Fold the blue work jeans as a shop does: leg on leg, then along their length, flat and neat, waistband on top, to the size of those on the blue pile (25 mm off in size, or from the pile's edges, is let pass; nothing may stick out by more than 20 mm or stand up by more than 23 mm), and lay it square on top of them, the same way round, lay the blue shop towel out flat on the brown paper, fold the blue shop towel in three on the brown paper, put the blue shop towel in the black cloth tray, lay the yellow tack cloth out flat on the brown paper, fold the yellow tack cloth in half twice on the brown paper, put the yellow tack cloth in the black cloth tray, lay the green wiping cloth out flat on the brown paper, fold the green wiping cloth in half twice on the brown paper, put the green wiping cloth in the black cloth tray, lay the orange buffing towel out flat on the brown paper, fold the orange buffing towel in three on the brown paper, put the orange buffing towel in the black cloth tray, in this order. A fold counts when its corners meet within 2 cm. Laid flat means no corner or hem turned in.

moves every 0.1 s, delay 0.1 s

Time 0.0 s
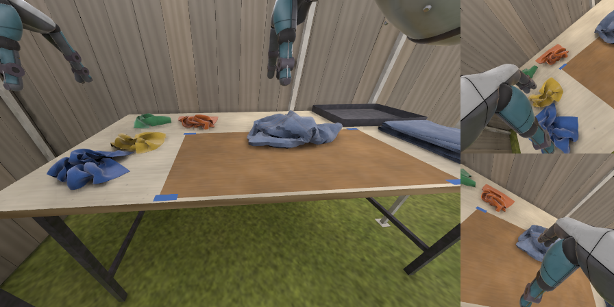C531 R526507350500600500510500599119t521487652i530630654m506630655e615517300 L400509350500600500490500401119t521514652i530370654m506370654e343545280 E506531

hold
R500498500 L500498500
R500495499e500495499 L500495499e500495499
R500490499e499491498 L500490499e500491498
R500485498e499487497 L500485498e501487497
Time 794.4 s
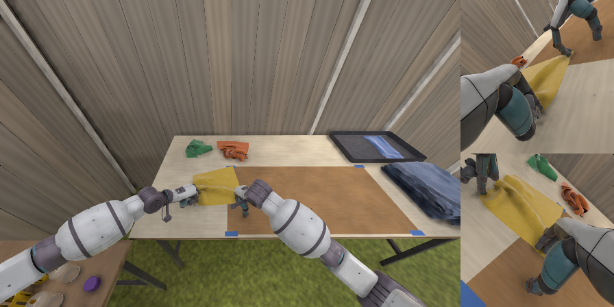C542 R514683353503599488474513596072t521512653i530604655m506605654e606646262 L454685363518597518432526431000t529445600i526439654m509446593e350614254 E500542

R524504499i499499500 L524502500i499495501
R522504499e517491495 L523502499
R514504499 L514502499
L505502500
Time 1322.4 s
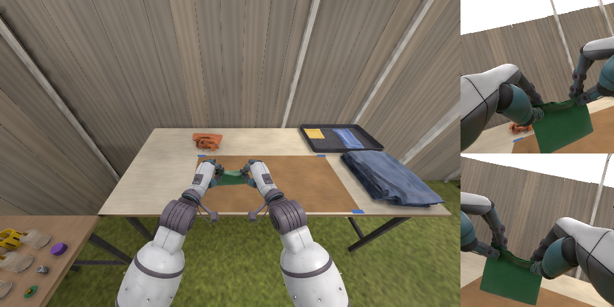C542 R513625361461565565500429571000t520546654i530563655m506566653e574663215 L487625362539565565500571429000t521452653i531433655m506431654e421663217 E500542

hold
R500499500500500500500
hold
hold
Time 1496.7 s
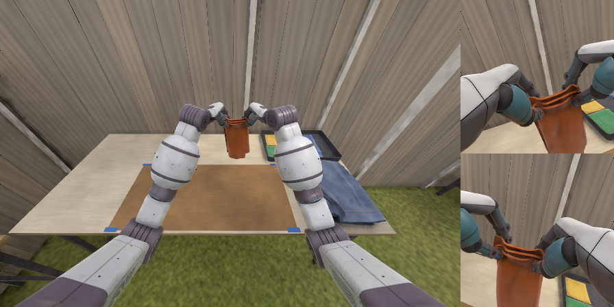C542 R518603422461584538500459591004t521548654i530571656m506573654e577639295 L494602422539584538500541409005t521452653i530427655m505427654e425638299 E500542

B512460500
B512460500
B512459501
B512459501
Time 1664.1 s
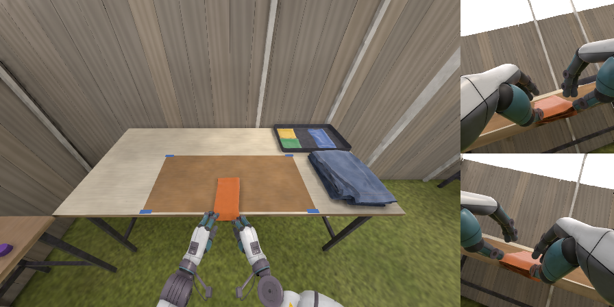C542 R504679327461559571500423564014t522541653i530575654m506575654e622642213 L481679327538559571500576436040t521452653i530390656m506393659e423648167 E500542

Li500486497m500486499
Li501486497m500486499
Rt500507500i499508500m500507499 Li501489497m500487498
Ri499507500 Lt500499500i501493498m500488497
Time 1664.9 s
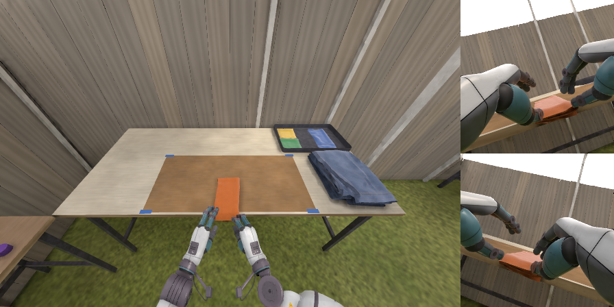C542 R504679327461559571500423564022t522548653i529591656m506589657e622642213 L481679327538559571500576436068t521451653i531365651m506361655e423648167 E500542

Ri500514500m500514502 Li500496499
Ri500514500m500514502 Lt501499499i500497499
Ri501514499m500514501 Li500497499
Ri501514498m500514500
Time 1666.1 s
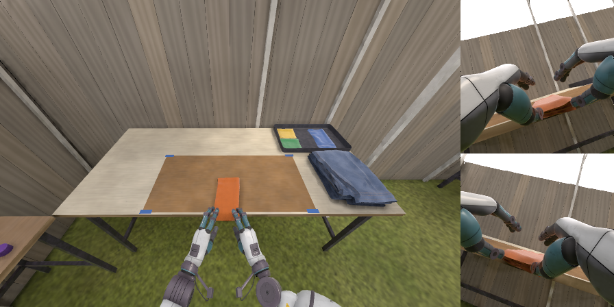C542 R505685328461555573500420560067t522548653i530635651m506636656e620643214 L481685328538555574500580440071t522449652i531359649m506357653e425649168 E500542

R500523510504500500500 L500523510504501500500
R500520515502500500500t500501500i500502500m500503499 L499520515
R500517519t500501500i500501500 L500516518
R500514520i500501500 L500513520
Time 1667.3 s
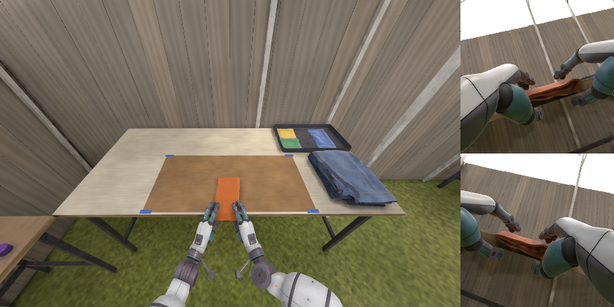C542 R505697343461551576500417556071t522550652i531639650m506643653e613648227 L481697343539552576500583444071t522449652i531359649m506357653e426657185 E500542

L500501501
hold
L499500500
hold
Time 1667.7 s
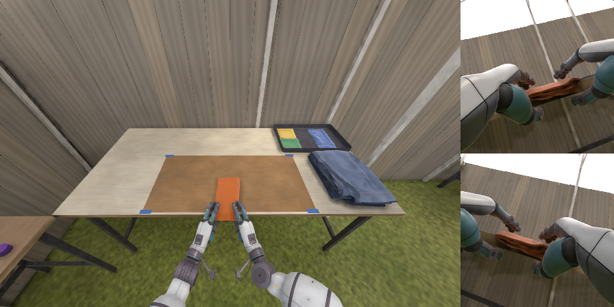C542 R505697343461551576500417556071t522550652i531639650m506643653e613648226 L481697343539552576500583444071t522449652i531359649m506357653e426657185 E500542

hold
hold
R500496500 L500496500
R500493499 L500493500
R500491499 L500491499
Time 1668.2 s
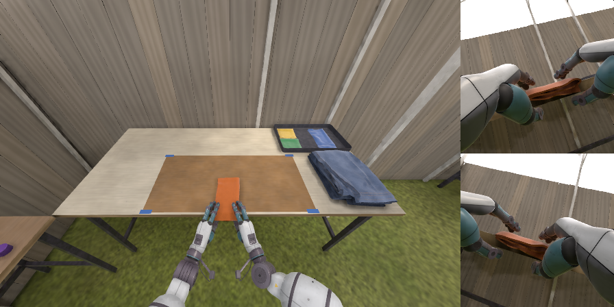C542 R505696343461551576500417556071t522550652i531639650m506643653e613648226 L481696343539552576500583444071t522449652i531359649m506357653e426657185 E500542

R500491498 L500492498
R500492498 L500491498
R500492498 L500491498
R500491499 L500492498
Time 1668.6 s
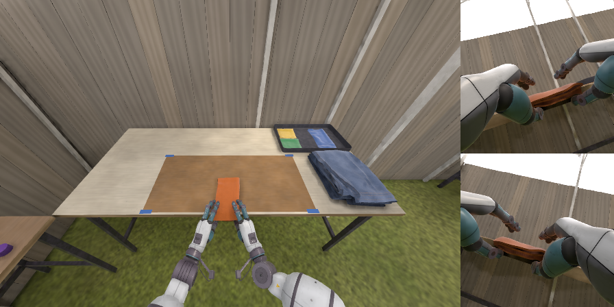C542 R505693342461551576500417556071t522550652i531639650m506643653e614647225 L481692342539552576500583444071t522449652i531359649m506357653e425656184 E500542

R500491499 L500491499
R500491500 L500491500
R500492501 L500492501
R500496501 L500495501
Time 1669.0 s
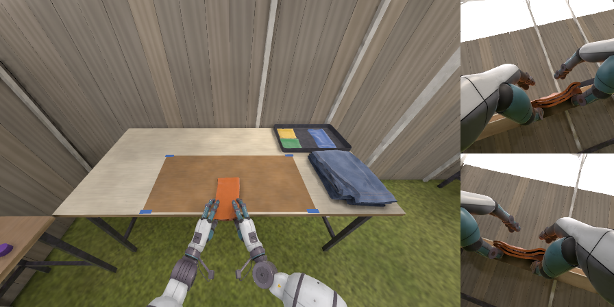C542 R505689342461551576500417556071t522550652i531639650m506643653e616647224 L481689342539552576500583444071t522449652i531359649m506357653e425656182 E500542

L500499501
hold
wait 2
Li499508503m500511502
Li499511504m499514503
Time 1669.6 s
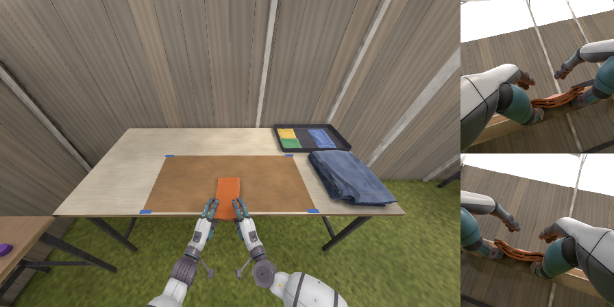C542 R505688342461551576500417556071t522550652i531639650m506643653e616647224 L481687342539552576500583444071t522449652i531359649m506357653e425656182 E500542

Li500513505m499514503
Li502514504m498514502
Li502514504m498514501
Li501514503m499514501
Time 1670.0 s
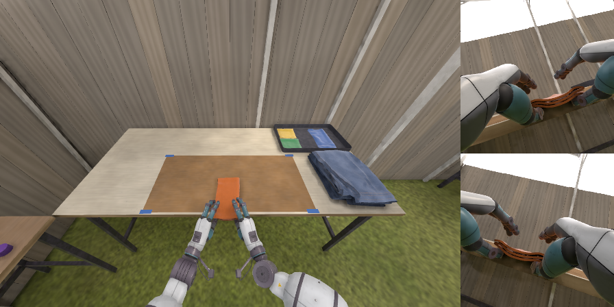C542 R505688342461551576500417556071t522550652i531639650m506643653e616647224 L481687342539552576500583444056t522449652i531373654m505373656e425656182 E500542

Li500514502m500512501
Lt500501500i499514502m501511501
Li499514501m501510501
Li499514500m500510500
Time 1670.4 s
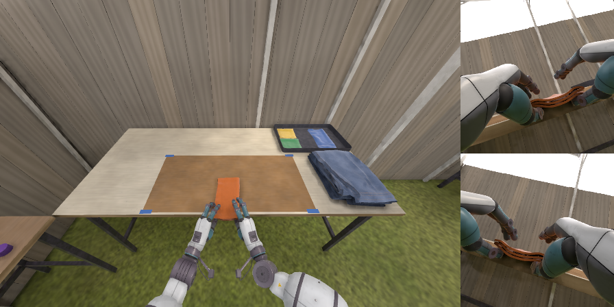C542 R505688342461551576500417556071t522550652i531639650m506643653e616647224 L481687342539552576500583444038t522449652i532392658m504390657e425656182 E500542

Li499514499m500510500
Li499514499m500510500
Ri499491504m500491502 Lt499501501i499513499m501510500
Ri499494502m500486503 Li500512499m501510500
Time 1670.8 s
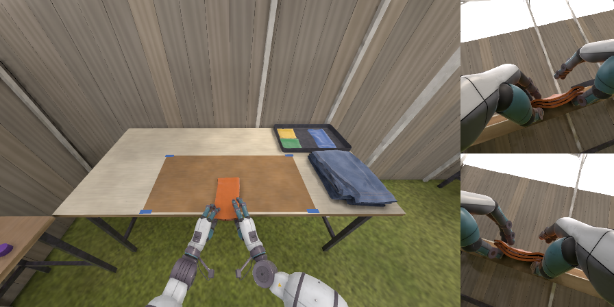C542 R505688342461551576500417556071t522550652i531639650m506643653e616647224 L481687342539552576500583444024t522450652i530409657m505402657e425656182 E500542

Ri500487505m499486503 Lt499501501i500512498m501510499
Ri502486504m498486502 Lt500501501i500510498m500510499
Ri502486504m498486502 Lt500501500m500510498
Ri501486503m499486501 Lm500510498
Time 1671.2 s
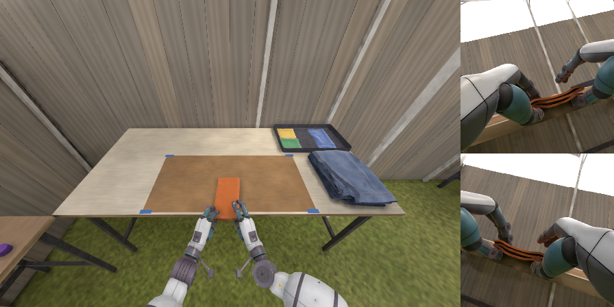C542 R505688342461551576500417556056t522550652i531624655m505627656e616647224 L481687342539552576500583444013t521452653i530422656m506415657e425656182 E500542

Ri500486502m500486500 Lm500510498
Ri499486502m501487500
Ri499486501m501489500
Rt500499500i499486500m501490500
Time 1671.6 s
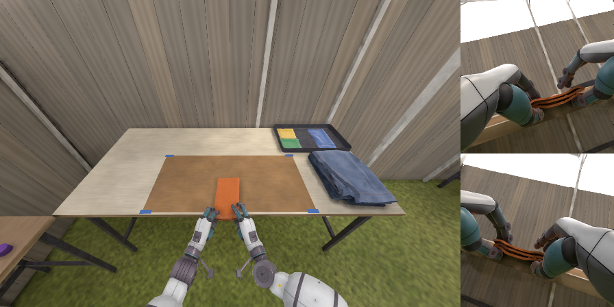C542 R505688342461551576500417556037t522550652i532606659m504609657e616647224 L481687342539552576500583444010t521453653i530423656m505422656e425656183 E500542

Ri499486499m500490500
Ri499487499m500490500
Ri499487498m500491500
Rt500499501i500490498m501491500
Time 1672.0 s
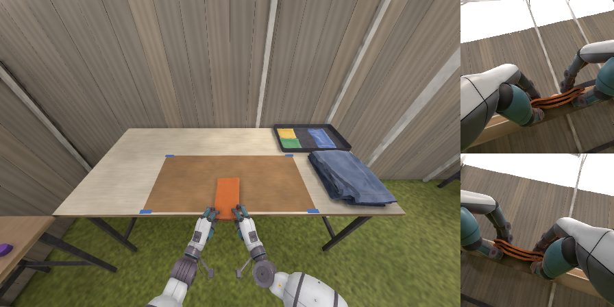C542 R505688342461551576500417556023t522549652i530588659m505597657e616647224 L481687342539552576500583444010t521453653i530424656m505422656e425656182 E500542

Rm501491500
Rt500497501i500485497m501493497 Lt500498500i500506499m501504498
Rt500501500i499485497m500492497 Lt500496500i500509499
Rt500503500m500491498 Lt500495500
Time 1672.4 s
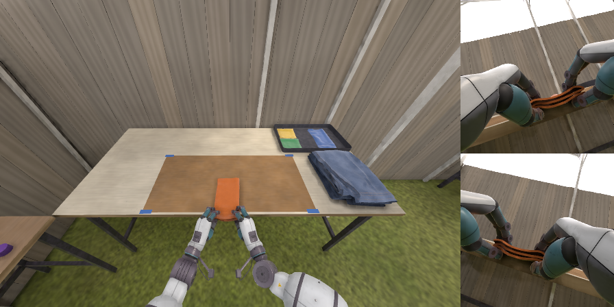C542 R505688342461551576500417556015t522548653i530578657m506587657e616647224 L481687342539551576500583444009t521453653i530424656m505423656e425656183 E500542

Ri499494498 Lt500494500i499503499m500503499
R500501500t500505500m500494500 Lt500496499i499508498m500504499
Rt500500499m500493499 Lt501490497i499513497m500507498
Rt500503499i500493498m500497499 Lt502485494i499517495m500509497
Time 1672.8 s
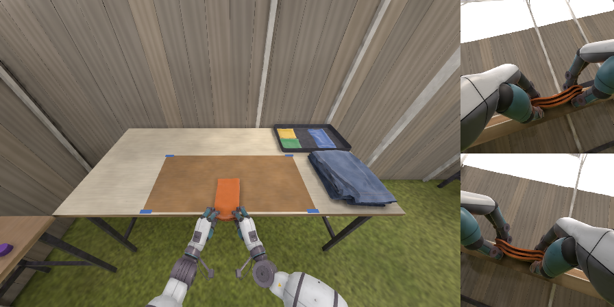C542 R505687342461551577500417556010t522548654i530575656m505580656e616647224 L481687342539551576500583444007t521451654i530425656m506423656e425656183 E500542

Rt500510497i500488497m501495498 Lt502482493i499518494m501509496
Rt501517495i500485495m501494497 Lm501509497
Rt501520494i499483495m501492497
Ri499483494
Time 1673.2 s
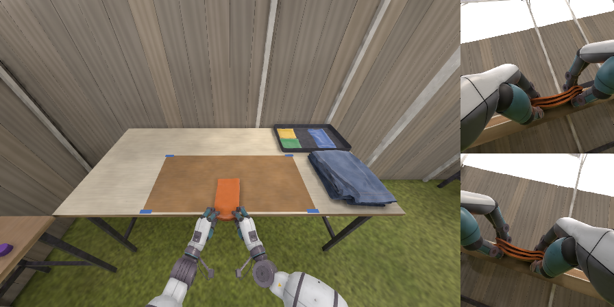C542 R505687343461551577500417555007t522549654i530574656m506579655e616647224 L481687342539551577500583444004t521451654i530427656m506425655e425656183 E500542

hold
hold
R500494500 L500495501
R500487501498500500500 L499487502
R500483501 L499482502499500500500
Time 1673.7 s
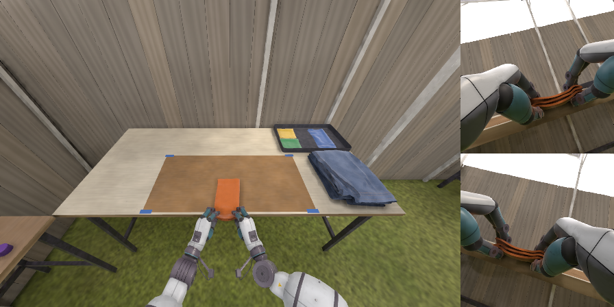C542 R505686342461551577500417556005t522550654i530574656m506577655e616646224 L481686342539551576500583444003t521451654i530427656m506427655e425656182 E500542

R500481502499500500500 L499481502498500500500
R500482503498500500500 L500482504498500500500
R500483506498500500500 L500483506498500500500
R500483508498500500500 L500483508497500500500
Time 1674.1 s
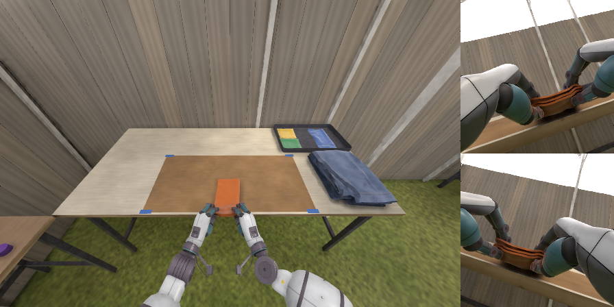C542 R505678343461553575500419558004t522550654i530574656m506575654e617646222 L480678344539553575500582442003t521451653i530428656m506428655e422655182 E500542

R500484509497500500500 L500483509497500500500
R501483509497500500500e504497507 L500483509497499500500
R500483508497500500500 L500483508497499500500
R500483508497500500500 L500483508497500500500t502482494
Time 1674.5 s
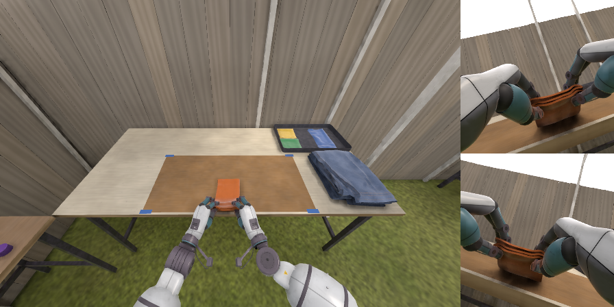C542 R505671347461556573500421561004t522550654i530574656m506575654e618645224 L481671347539557573500579438003t521451653i530428656m506428655e421656185 E500542

R500484509496500500500 L499484509496500500500
R500484509496500500500 L499483510496500500500
R500484508497500500500 L499484509497500500500
R501490505 L500490504
